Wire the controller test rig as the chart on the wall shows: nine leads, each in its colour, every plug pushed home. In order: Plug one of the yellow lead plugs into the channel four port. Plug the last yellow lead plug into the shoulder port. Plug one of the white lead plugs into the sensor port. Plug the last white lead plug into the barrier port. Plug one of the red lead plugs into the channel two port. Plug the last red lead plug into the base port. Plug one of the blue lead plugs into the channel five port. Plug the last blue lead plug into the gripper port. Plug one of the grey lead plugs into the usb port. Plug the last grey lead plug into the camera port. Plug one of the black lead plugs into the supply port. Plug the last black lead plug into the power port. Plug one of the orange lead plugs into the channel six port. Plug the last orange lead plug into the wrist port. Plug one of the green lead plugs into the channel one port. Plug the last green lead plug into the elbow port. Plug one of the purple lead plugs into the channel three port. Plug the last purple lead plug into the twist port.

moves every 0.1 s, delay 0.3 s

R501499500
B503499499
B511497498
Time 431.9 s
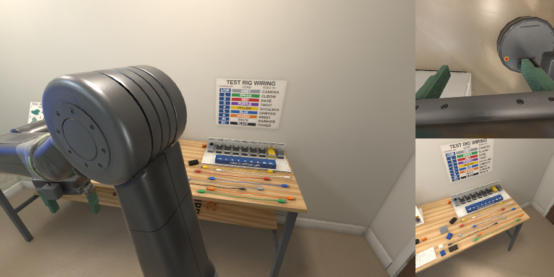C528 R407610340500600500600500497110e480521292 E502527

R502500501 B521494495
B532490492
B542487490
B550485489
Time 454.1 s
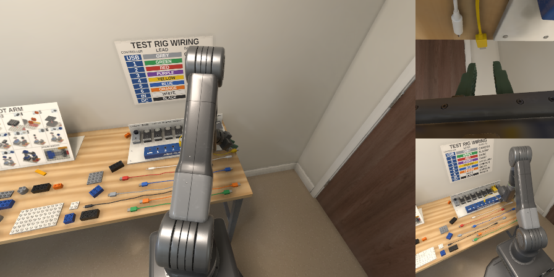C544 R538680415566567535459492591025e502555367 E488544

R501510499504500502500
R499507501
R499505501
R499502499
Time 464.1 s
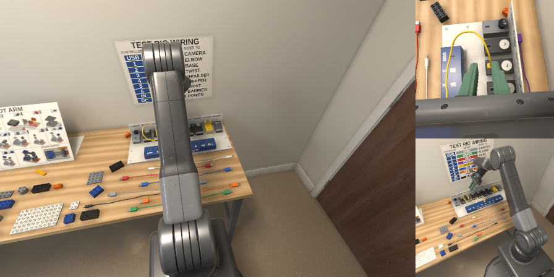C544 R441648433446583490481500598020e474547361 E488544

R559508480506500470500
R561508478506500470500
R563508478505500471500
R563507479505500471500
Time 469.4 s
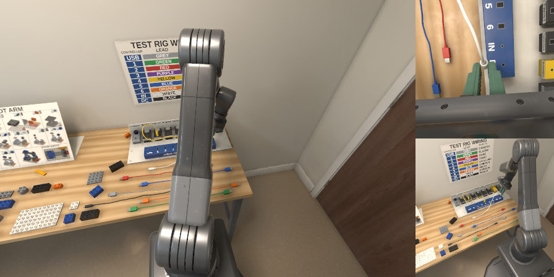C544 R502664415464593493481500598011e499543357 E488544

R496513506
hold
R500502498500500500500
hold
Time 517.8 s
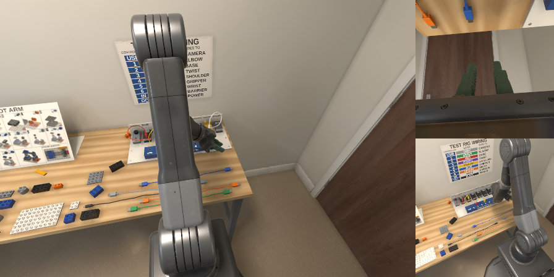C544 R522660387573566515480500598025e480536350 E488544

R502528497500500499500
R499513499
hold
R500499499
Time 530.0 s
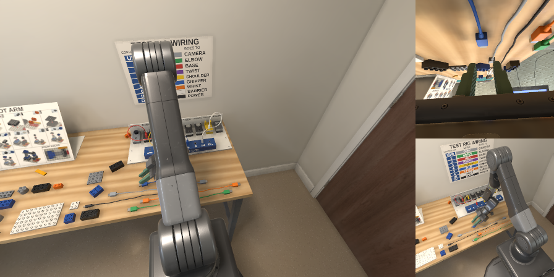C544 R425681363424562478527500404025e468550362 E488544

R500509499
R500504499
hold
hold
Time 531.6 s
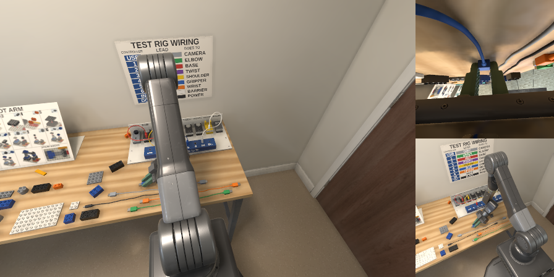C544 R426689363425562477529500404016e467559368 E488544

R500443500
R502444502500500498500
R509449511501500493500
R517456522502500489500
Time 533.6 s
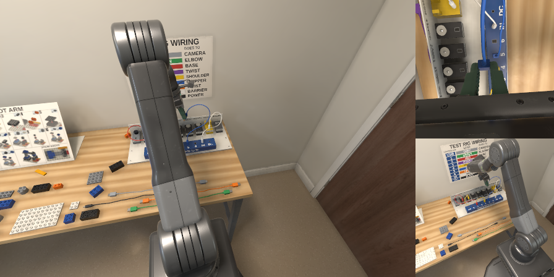C544 R474641429531595504521497402016e466538349 E488544

R515541518503500489500
R505549506
R501552500
R502549499
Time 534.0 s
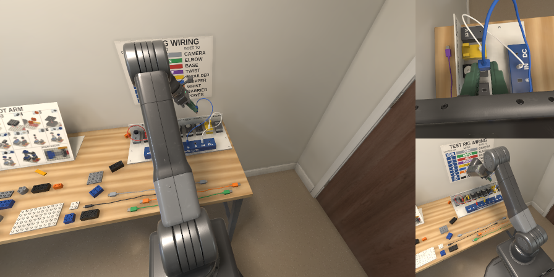C544 R487645446559580511519500402016e464551361 E488544

R502538499
R500525499
R500512499
R500504498
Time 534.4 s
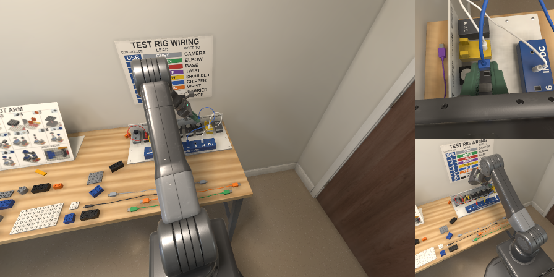C544 R489666448562577512519500402016e462564370 E488544

hold
R500499499
hold
R500500499
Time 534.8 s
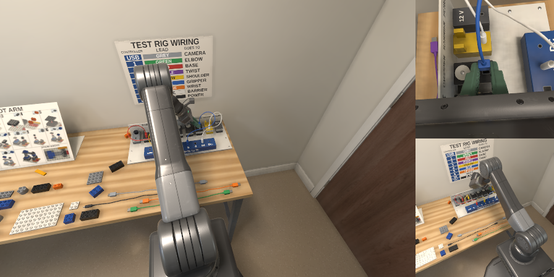C545 R489673448562577512519500402016e461568372 E488544

R499502498
R498505498
R498505499
R499504499
R500504499
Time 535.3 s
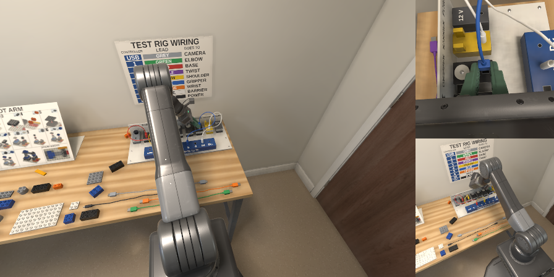C544 R488674448562578512519500402016e461568372 E488544

R501506500
R501507500
R500507499
hold
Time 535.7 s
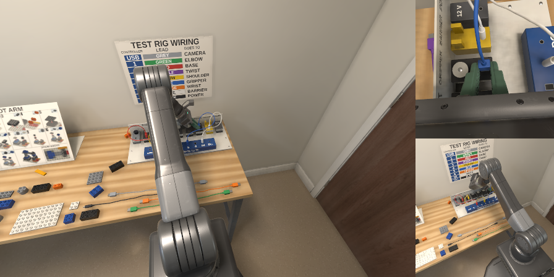C544 R488676448562578512519500402016e461569373 E488544

R500502499
hold
hold
R501505499
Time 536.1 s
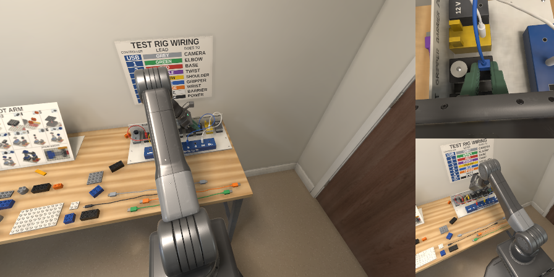C544 R488678448562577512519500402016e460571374 E488544

R501509499
R502512499499500502500
R503512499499500503500
R503512499
R502510499
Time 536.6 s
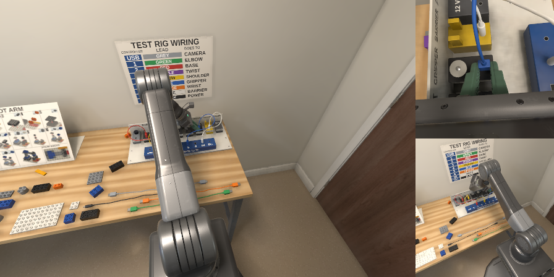C544 R488679448562577512519500402016e460572375 E488544

R501506499500500501500
R500501498500500500500
R499500498
R500500498500500500500
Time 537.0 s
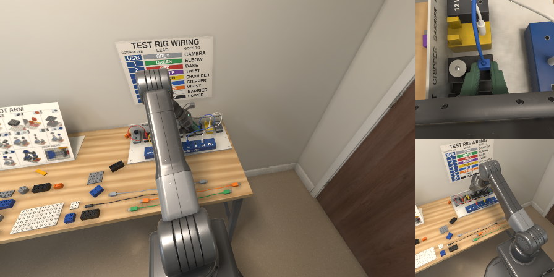C544 R488680449562578512519500402016e460572375 E488544

hold
hold
R500500498500500500515
R500500498500500500509
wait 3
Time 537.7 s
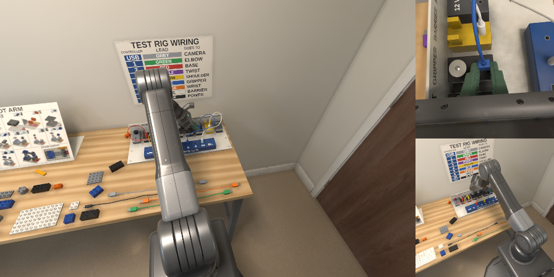C545 R488680448562578512519500402016e460572374 E488544

hold
hold
hold
hold
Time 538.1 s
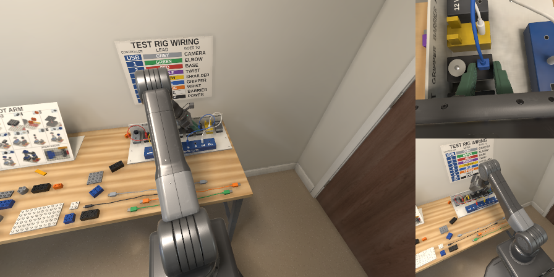C544 R488680448562578512519500402025e460572374 E488544

hold
R495488499
R490473498500500501500
R484457495499500507500
R481448492497500514500
R478444493495500523500
R476445493494500529500
R472451488494501532500
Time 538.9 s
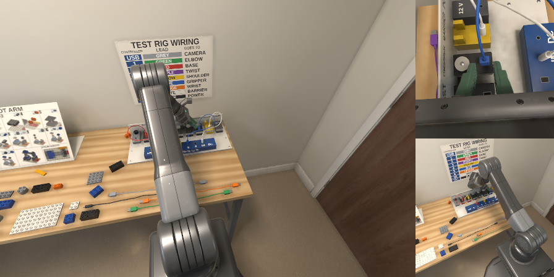C545 R484670447559580512519500402025e460564370 E488544

R467461480494501531500
R463479468495500526500
R461496458496500520500
R460506453497501516500
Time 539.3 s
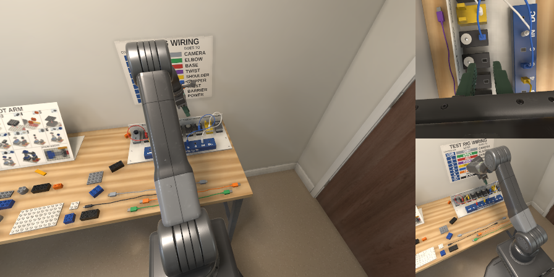C544 R471645442518598504519501402025e468544356 E488544

R461510452497501515500
R463510453497500514500
R464509454497500514500
R462508453497501515500
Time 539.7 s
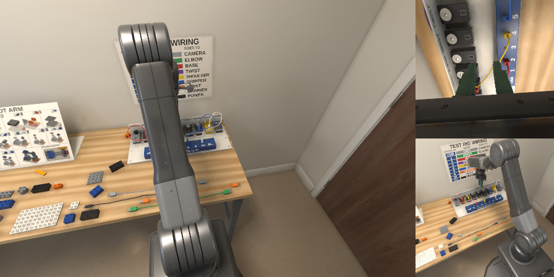C544 R457643428493600500518501402025e469537348 E488544

R461508452497501515500
R462508452497501514500
R463508452497501514500
R462508451497500514500
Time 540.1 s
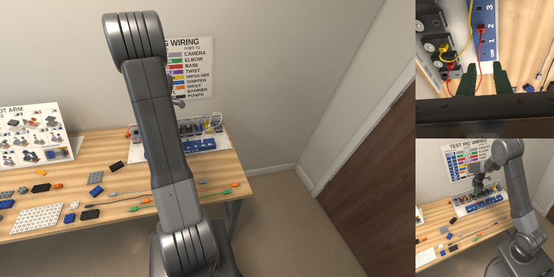C544 R441647408472596496518501402025e467531339 E488544

R462508451497500515500
R461508452497500515500
R460507453497500514500
R461507453497501514500
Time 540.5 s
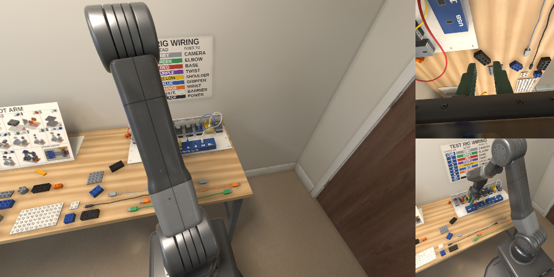C544 R422651385451587493517501401025e464527332 E488544

R464509452497501515500
R466516454497500514500
R468525459497500513500
R476538471498500510500
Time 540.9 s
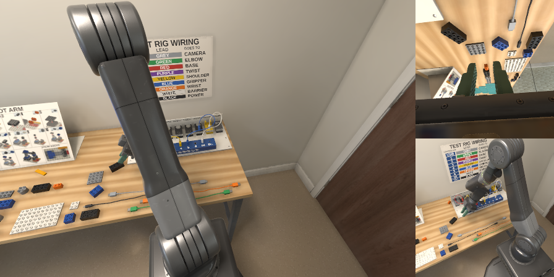C544 R405655366434575490515501401025e459528330 E488544

R487548483499500506500
R495543493
R499530498
R501515499
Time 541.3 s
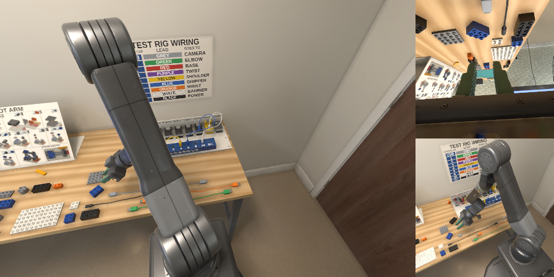C544 R393668351423563489515500401025e448540343 E488544

hold
hold
hold
hold
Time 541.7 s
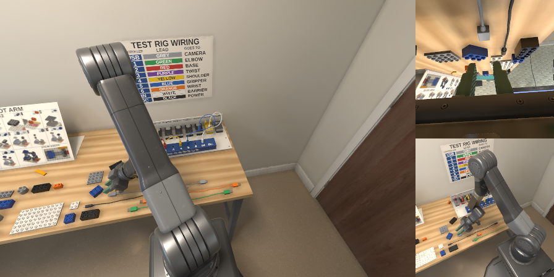C544 R392679350423562488515500401025e444548349 E488544

R505510500
R509520499500499501500
R508521499
R506516500
R503512499
